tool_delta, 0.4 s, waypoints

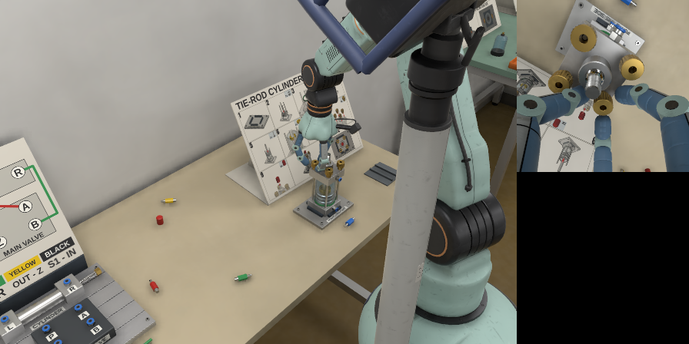R 143 754 1029, 0 100 0, -69 0 -72, 29, tips 0 -23 147, 19 11 147, -19 11 147. Base. Camera 916, 0 61 79, 100 0 0

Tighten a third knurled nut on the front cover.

R500500453499501502491t500503499i496498499m503499499 B500500500
